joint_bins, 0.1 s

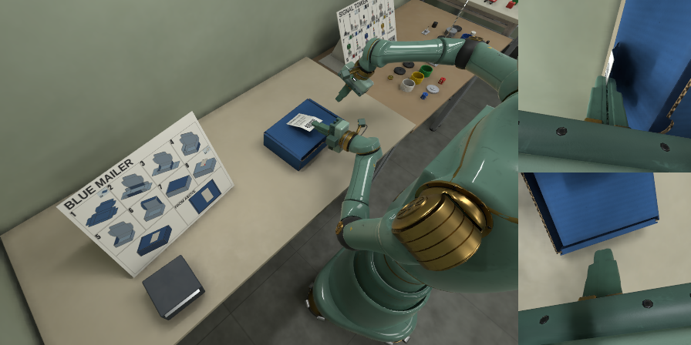R joints 75 45 -75 103 94 -88 -10, 533 -183 143, 27 19 -94, 96 2 28, 0. L joints 24 -5 -59 88 -39 -80 7, 517 -42 108, 98 7 -19, -19 -1 -98, 0. Torso joints 338. Base. Camera 123 583 868, 41 -37 -83, -66 -75 1

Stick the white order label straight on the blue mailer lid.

133 111 126 108 136 122 125 0 128 128 127 124 126 130 132 0 128 128 128 128
